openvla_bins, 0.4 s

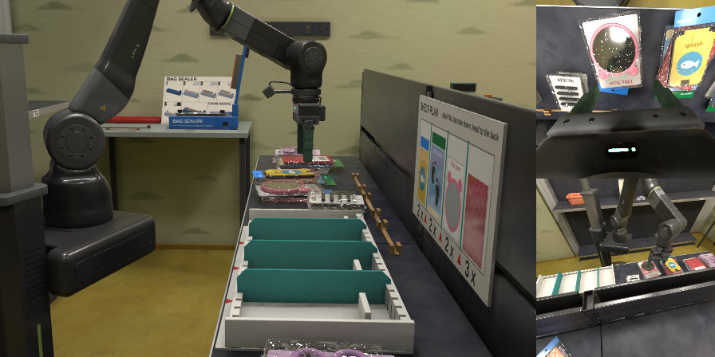R 87 -62 1401, -1 98 21, -8 -21 97, 96. Base. Camera 342, 0 -98 -22

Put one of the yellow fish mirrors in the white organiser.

134 120 196 128 124 128 240 128 128 128
